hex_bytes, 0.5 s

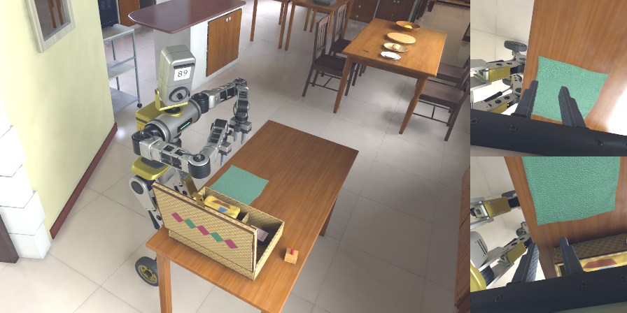R 4 1103 1420, 0 100 0, 87 0 -49, 34. L 108 1095 1607, 0 100 0, 87 0 -49, 34. Base. Camera 1287, 5 60 80, 100 -8 0

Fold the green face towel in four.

81077DBB3800800800B1E7C97B9BF97FD800817B1F800800800
